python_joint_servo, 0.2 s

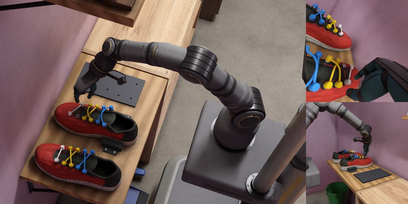R joints -23 37 -35 97 72 49 -98, 553 49 102, 0 -1 -100, 70 71 -1, 13, tips 13 25 104, 12 65 107, 5 37 62. Torso joints 458. Base. Camera 217 900 1515, 7 -54 -84, -95 -29 11
arm.servo_j([-0.404, 0.652, -0.614, 1.694, 1.264, 0.847, -1.706])
arm.gripper.move(0.013)
arm.move_thumb(0.013, 0.025, 0.104)
arm.move_index(0.012, 0.065, 0.107)
arm.move_middle(0.005, 0.037, 0.062)
torso.move(0.458)
base.move(0.000, 0.000, 0.000)

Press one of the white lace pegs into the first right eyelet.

arm.servo_j([-0.404, 0.672, -0.621, 1.626, 1.233, 0.872, -1.642])
arm.gripper.move(0.008)
arm.move_thumb(0.013, 0.025, 0.105)
arm.move_index(0.013, 0.055, 0.106)
arm.move_middle(0.005, 0.037, 0.061)
base.move(0.000, 0.000, -0.001)
